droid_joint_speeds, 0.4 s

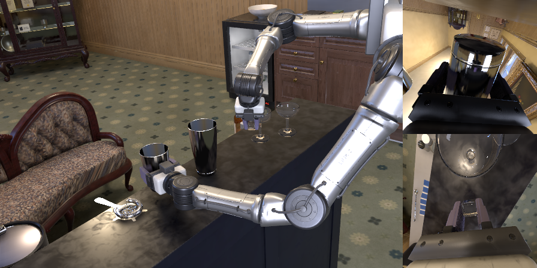R joints 89 16 -111 100 -98 87 -11, 474 -65 112, 4 -31 -95, -99 -12 0, 26. L joints 28 23 -16 68 116 -32 93, 693 258 95, 80 -60 0, 60 80 0, 80. Torso joints 530. Base. Camera 136 1213 734, 35 -83 -44, -94 -34 -9

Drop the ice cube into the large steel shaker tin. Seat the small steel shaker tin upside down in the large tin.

[0.28, 0.15, 0.32, 0.15, 0.23, -0.03, -0.99, 0.77, 0.09, 0.23, -0.22, 0.32, -0.19, 0.22, 0.54, 0.25, 0.000, 0.000, 0.000, 0.000]
